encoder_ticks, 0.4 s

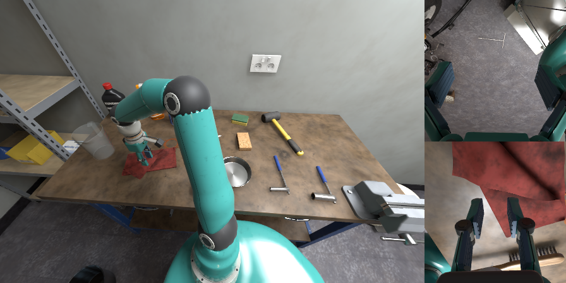R joints 30 9 105 -21 58 -16, 373 -451 71, 0 0 -100, -8 -100 0, 30. L joints -13 5 102 -20 79 -27, 400 220 197, 0 0 -100, -71 -71 0, 96. Torso joints 518. Camera 66 -80 595, 5 -68 -73, -100 -7 0
2388,2148,3241,1811,2707,1870,30,1899,2104,3205,1821,2942,1741,96,518

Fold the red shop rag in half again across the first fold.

2293,2177,3259,1794,2693,1838,30,1899,2105,3205,1822,2942,1741,96,518
